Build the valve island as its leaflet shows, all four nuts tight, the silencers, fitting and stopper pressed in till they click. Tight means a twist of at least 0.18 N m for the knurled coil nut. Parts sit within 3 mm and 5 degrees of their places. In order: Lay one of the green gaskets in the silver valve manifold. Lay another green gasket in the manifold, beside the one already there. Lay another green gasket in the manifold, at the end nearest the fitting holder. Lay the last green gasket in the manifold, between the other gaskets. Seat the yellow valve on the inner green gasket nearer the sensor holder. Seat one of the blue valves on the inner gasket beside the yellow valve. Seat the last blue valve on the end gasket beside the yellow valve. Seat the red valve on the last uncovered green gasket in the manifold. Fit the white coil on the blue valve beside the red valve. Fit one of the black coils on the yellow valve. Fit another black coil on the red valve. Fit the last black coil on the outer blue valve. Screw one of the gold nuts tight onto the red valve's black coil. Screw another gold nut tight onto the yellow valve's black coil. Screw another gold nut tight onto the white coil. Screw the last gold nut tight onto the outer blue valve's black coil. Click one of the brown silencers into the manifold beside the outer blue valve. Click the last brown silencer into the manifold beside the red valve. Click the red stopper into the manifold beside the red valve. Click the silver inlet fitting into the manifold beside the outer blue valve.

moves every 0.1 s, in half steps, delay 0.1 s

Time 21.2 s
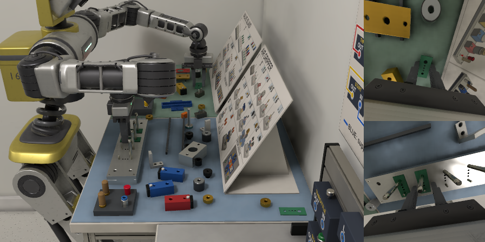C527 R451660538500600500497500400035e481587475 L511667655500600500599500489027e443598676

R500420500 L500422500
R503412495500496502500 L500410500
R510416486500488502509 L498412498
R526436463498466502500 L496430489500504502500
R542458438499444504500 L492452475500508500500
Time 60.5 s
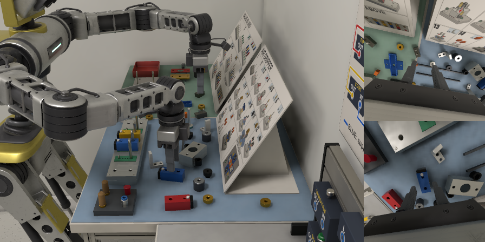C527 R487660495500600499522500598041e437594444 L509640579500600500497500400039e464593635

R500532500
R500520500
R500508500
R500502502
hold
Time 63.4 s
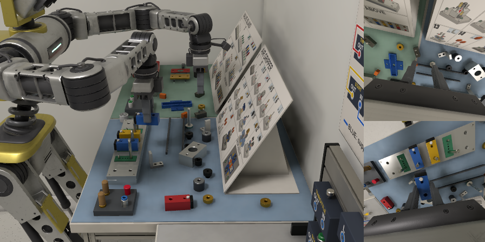C527 R469638527501600499512501599027e448584459 L509640579500600500497500400039e464593635

R445506594500492500500
R457514573500492500500
R471518547502492500500e514502544
R487514523502494500500e506502519
R496506509e502502510
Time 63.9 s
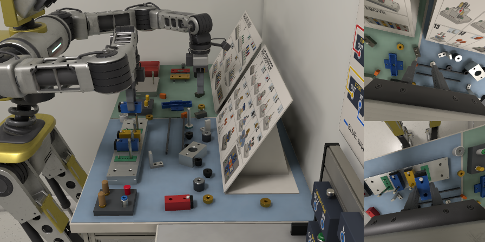C527 R455641550500600499504501600027e456584478 L509640579500600500497500400039e464593635

R498502502e500500502
R500500500
hold
hold
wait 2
R500502500
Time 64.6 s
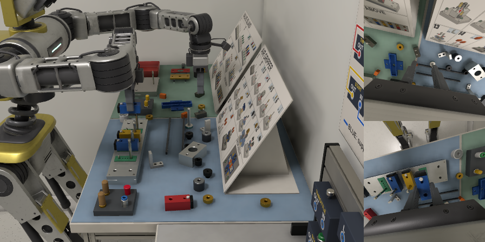C527 R455642551500600500503500600027e456584479 L509640579500600500497500400039e464593635

R500504500
R500506502
R500508502
R500508500
R500508498
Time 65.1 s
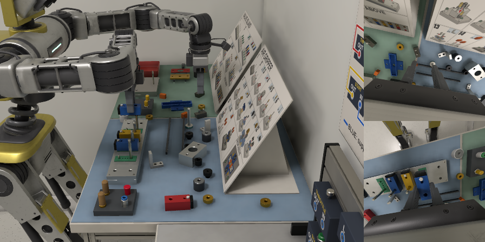C527 R455643551500600500503500600027e456585479 L509640579500600500497500400039e464593635

R500506500500500502500
hold
R500500500
hold
hold
R500508500
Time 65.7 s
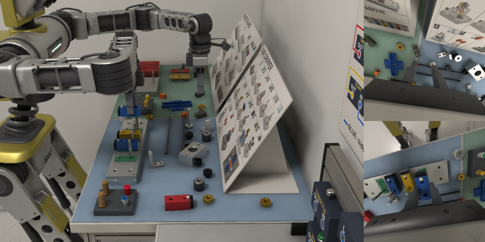C527 R455644551500600500503500600027e456586479 L509640579500600500497500400039e464593635

R500518500
R500534500
R500546500
R500546500
R500534500
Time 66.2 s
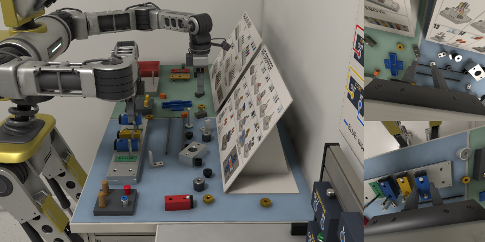C527 R455653551500600500503500600027e457590479 L509640579500600500497500400039e464593635

R500522500
R500516500
R500512500
R500508500
R500504500
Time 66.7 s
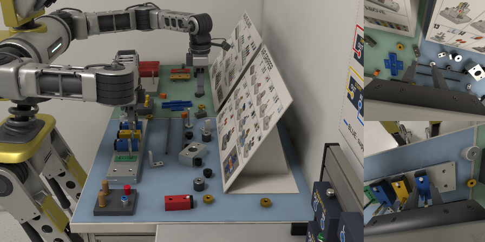C527 R455658551500600500503500600027e457593479 L509640579500600500497500400039e464593635

hold
hold
R500502500500500500514
R500502500500500500512
hold
hold
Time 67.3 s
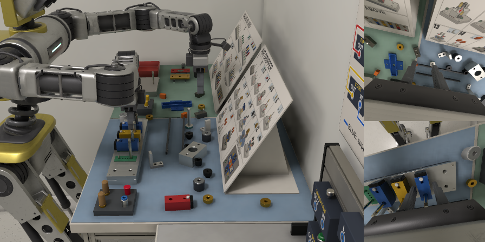C527 R455659551500600500503500600040e457594480 L509640579500600500497500400039e464593635

hold
hold
R500492500
R500480500
R500460500
R500436500
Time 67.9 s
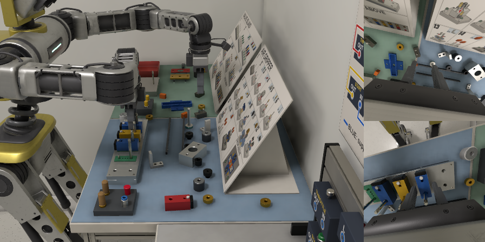C527 R455656551500600500503500600039e457592479 L509640579500600500497500400039e464593635

R503428495500500500505
R507442484
R516464460500498500497
R528484430
R537496406500498500500
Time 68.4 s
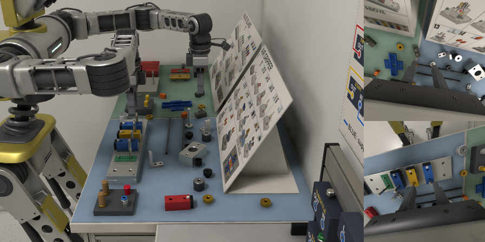C527 R458641545500600500502500600041e455585474 L509640579500600500497500400039e464593635

R543502390500496500500
R546502383
R548500381498498500500e441498419
R548500381498498500500
R548500381498498500500
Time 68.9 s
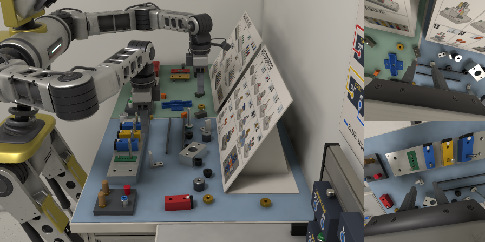C527 R470641513500600500500500600041e441586450 L509640579500600500497500400039e464593635

R548500381498496500500
R548500381
R546500383500498500500
R545500388500498500500
R538510402498496498500
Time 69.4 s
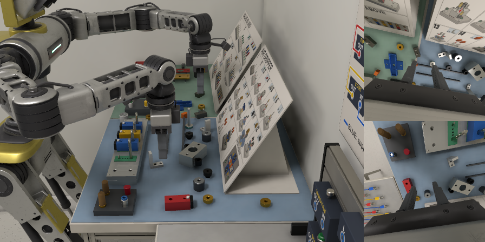C527 R483641480499600501497499600041e427588436 L509640579500600500497500400039e464593635

R530524424
R522540450
R511554475500498500500e500512500
R504552491
R502536498
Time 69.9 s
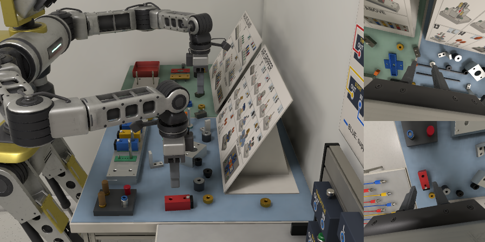C527 R489651465499600500495500600041e424591434 L509640579500600500497500400039e464593635

R500520502
hold
hold
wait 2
R500500500
hold
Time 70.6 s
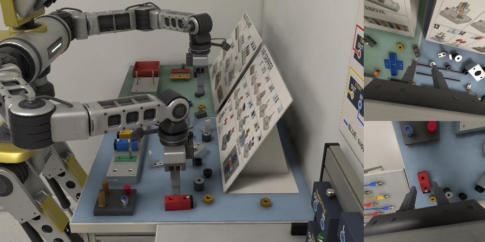C527 R489655465500600500495500600041e424593434 L509640579500600500497500400039e464593635

hold
R500506498
R500516498
R500532498
R502544500
R502544500
R500534500
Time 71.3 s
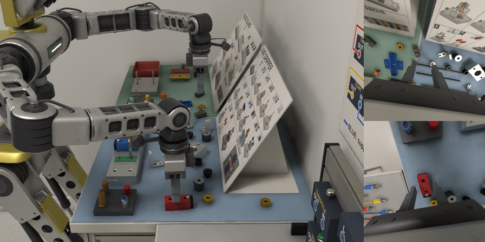C527 R489661465500600500495500600041e425595435 L509640579500600500497500400039e464593635

R500520500
R500508500
hold
hold
R500500500500500500473
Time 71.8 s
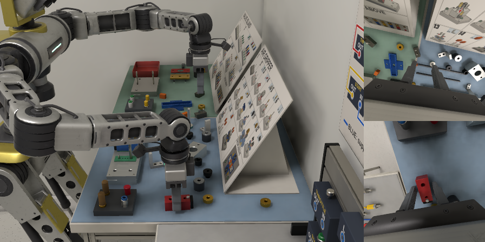C527 R489666465500600500495500600041e425597435 L509640579500600500497500400039e464593635

hold
hold
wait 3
R500498500
R500488500
R500472500
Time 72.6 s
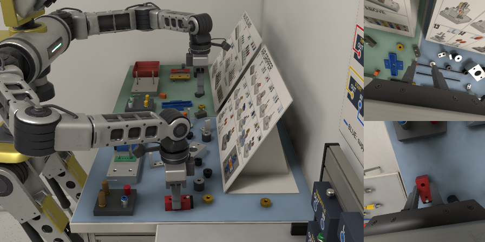C527 R489666465499600500495500600027e425597435 L509640579500600500497500400039e464593635

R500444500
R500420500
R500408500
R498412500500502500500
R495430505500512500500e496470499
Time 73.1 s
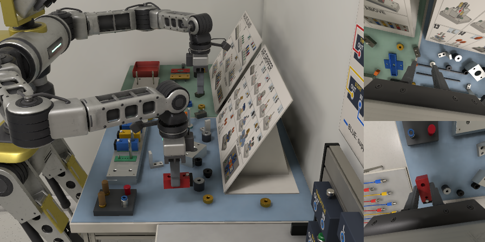C527 R489647465500600500495500600027e424592434 L509640579500600500497500400039e464593635

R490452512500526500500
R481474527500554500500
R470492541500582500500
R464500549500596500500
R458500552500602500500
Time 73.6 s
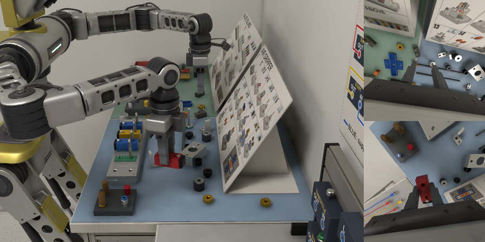C527 R484638472500600500544500590027e423587434 L509640579500600500497500400039e464593635

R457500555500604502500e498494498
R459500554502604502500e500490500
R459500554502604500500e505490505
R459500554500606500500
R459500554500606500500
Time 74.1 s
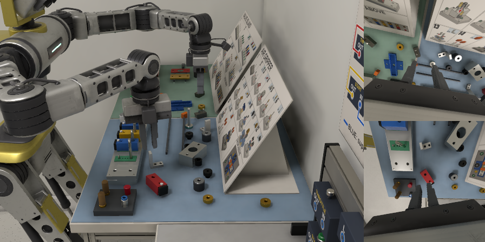C527 R472638487500600500599500513014e423585434 L509641579500600500497500400039e464593635

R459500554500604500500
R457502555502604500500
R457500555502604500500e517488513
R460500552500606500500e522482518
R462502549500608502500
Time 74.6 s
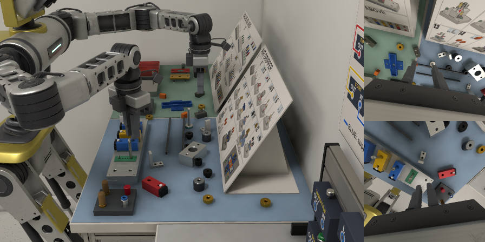C527 R460638502501600500565499424014e427584437 L509640579500600500497500400039e464593635

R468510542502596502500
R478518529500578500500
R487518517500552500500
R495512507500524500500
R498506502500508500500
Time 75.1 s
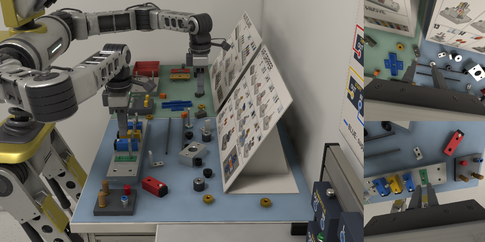C527 R454641510500600500499500400014e433583441 L509640579500600500497500400039e464593635

hold
hold
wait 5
R503496495500492500527
R506494490500478500500
R514496481500450500500
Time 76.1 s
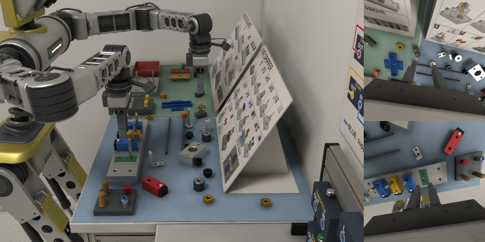C527 R454641510500600500500500400035e433583441 L509640579500600500497500400039e464593635

R522500471500424500500e482504485
R530500461500406500500e478502482
R533500456500394500500
R533500454500390500500
R533500454500390500500
